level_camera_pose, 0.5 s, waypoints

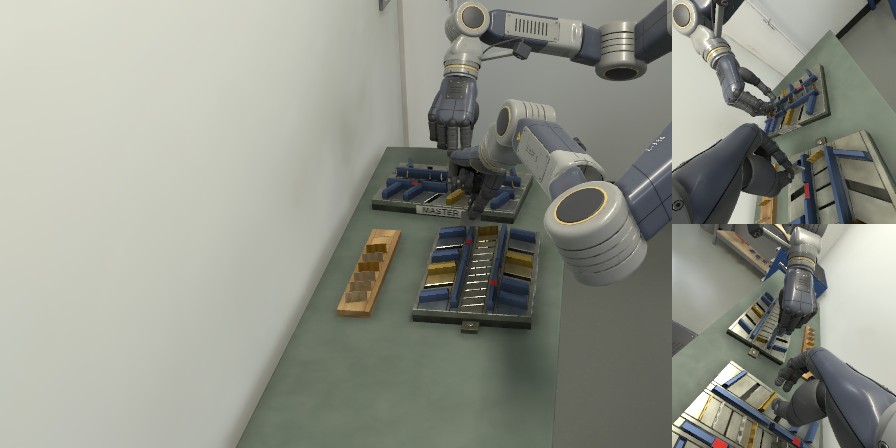R 173 656 1517, 0 100 0, -33 0 -94, 16, tips 15 31 125, 24 62 125, 6 62 125, -10 40 66, -22 39 60. L 168 680 1360, -29 95 7, 13 11 -99, 0, tips 15 -40 124, 17 -52 125, 7 -45 63, -10 -43 56, -22 -42 51. Base. Camera 759, -4 45 89, 100 8 0
R543664629500600500467500406016t500500500i500500500m500500500r500500500l500500500 L542670590471595507513511401000t500500500i500500500m500500500r500500500l500500500 B500500500

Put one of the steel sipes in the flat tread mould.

L549676589466594506515511402000t501491496i501510496l501501501
